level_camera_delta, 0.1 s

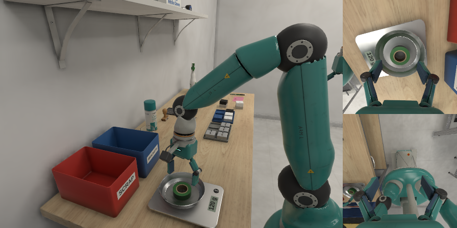R 549 220 608, 0 100 0, 93 0 -37, 96. L 21 431 489, -5 100 -7, -80 0 61, 82. Camera 522, -1 39 92, 100 3 0

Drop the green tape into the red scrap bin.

R500500500 L498527499
